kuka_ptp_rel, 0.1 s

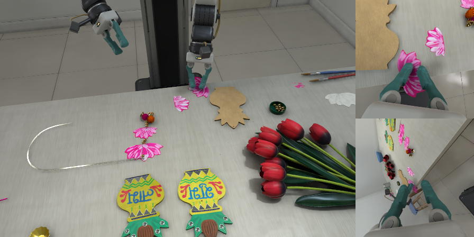R joints 86 80 63 134 35 -18 -53, 444 -177 874, 65 42 -63, -37 -54 -75, 26. L joints -13 60 4 102 3 -12 -9, 518 33 766, 48 -17 -86, -34 -94 0, 10. Torso joints 662. Camera 1174 -99 1311, -69 7 -72, 14 99 -3

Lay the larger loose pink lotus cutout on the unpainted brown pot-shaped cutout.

R: PTP_REL {A1 3.68, A2 6.21, A3 -1.55, A4 0.11, A5 -4.90, A6 -0.85, A7 -0.06}
L: PTP_REL {A1 -0.09, A2 -1.61, A3 -0.06, A4 0.89, A5 0.13, A6 0.69, A7 0.05}
L: GRIP(10.1)
